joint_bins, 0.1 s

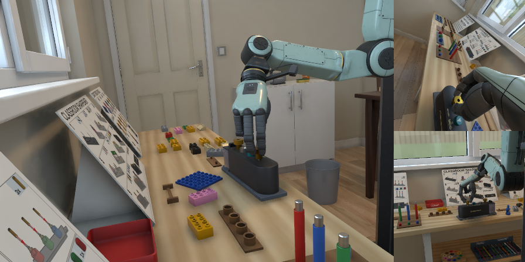R joints 23 -1 106 33 -87 -61, 503 -52 114, 0 0 -100, 75 66 0, 16, tips 19 40 149, 31 75 150, 8 75 149, -13 51 68. Torso joints 705. Base. Camera 955 542 325, -42 -88 -21, -89 45 -9

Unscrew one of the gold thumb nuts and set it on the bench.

130 132 123 133 120 115 3 128 128 128 128 128 128 128 128 128 128 128 128 128 128 128 128
